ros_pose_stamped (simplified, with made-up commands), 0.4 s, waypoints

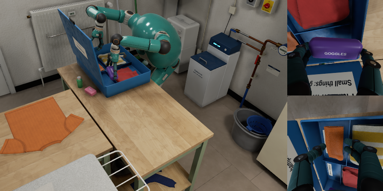R 531 -38 932, 31 0 -95, -95 0 -31, 47, tips 0 -33 146, 12 31 147, -12 31 147. L 575 313 940, 16 -4 -99, 24 97 0, 126, tips 0 74 145, 12 -69 146, -12 -70 146. Base. Camera 1239 1571 1925, -46 -61 -64, -82 57 4
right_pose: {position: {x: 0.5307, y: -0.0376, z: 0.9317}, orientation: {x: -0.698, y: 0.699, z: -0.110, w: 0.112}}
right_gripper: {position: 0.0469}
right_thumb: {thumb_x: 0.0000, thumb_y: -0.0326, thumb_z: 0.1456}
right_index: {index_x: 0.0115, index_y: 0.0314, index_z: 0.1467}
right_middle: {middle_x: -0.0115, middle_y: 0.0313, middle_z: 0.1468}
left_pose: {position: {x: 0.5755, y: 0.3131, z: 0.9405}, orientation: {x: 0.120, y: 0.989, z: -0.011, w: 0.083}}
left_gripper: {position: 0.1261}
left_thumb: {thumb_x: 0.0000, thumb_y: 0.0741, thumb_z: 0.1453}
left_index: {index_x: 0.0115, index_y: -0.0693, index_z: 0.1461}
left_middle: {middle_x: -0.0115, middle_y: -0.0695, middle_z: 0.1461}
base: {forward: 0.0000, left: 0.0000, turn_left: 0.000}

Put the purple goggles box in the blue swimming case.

right_pose: {position: {x: 0.5307, y: -0.0376, z: 0.9316}, orientation: {x: -0.698, y: 0.699, z: -0.110, w: 0.112}}
right_gripper: {position: 0.0470}
right_thumb: {thumb_x: 0.0000, thumb_y: -0.0328, thumb_z: 0.1456}
right_middle: {middle_x: -0.0115, middle_y: 0.0315, middle_z: 0.1468}
left_pose: {position: {x: 0.6092, y: 0.2866, z: 0.9103}, orientation: {x: 0.007, y: 0.996, z: -0.001, w: 0.088}}
left_gripper: {position: 0.1115}
left_thumb: {thumb_x: 0.0000, thumb_y: 0.0490, thumb_z: 0.1518}
left_index: {index_x: 0.0115, index_y: -0.0481, index_z: 0.1499}
left_middle: {middle_x: -0.0115, middle_y: -0.0494, middle_z: 0.1499}
base: {forward: 0.0000, left: 0.0002, turn_left: 0.000}
